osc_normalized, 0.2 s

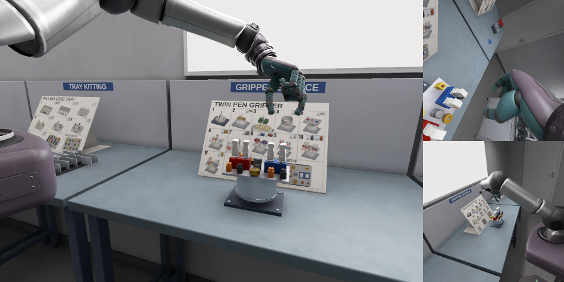R 583 -254 261, -45 -15 -88, 26 -96 3, 29, tips 15 16 124, 15 77 125, 6 44 74, -10 41 66, -21 39 60. Base. Camera 38 -441 311, 78 59 -23, 60 -80 1

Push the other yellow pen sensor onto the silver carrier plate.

done
